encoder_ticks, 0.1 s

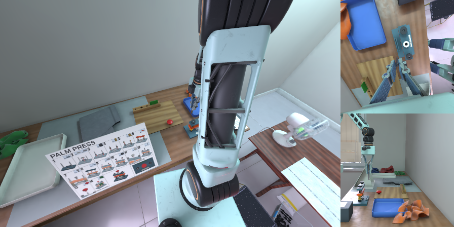R joints -3 18 -24 116 10 47 53, 429 -121 220, 1 0 -100, -98 -19 -1, 11. Torso joints 406. Base. Camera -6 119 736, 62 -13 -78, -21 -98 0
2009,2256,1778,3370,2167,2585,2645,11,406,0,0,2048

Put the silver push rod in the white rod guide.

2044,2238,1762,3394,2157,2583,2599,0,406,0,0,2048
